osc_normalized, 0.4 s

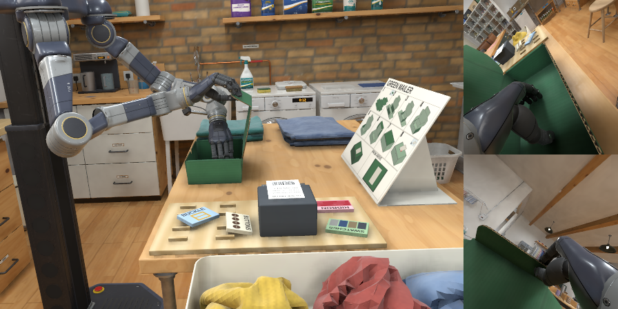R 577 -101 1112, 91 -1 -42, 42 0 91, 0, tips 15 39 124, 17 51 125, 4 51 125, -13 51 122, -27 53 109. L 498 -29 877, 1 -1 -100, -16 99 -1, 75, tips 15 -1 124, 21 -91 125, 4 -92 125, -12 -92 121, -28 -94 108. Base. Camera 627 -1327 1283, -6 96 -28, 100 5 -5

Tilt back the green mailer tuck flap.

[0.110, -0.005, -0.123, -0.006, -0.289, 0.002, 1.00, 0.000, 0.000, 0.000, -0.006, -0.006, -0.005, 0.000, 0.000, 0.000, 0.000, 0.000, 0.000, -0.002, 0.009, 0.006, 0.000, 0.000, 0.000, 0.000, 0.000, 0.000, -0.51, 0.000, 0.000, 0.000, 0.000, 0.000, 0.000, 0.000, 0.000, 0.000, 0.000, 0.000, 0.000, 0.000, 0.000, 0.000, 0.000, 0.000, 0.000]
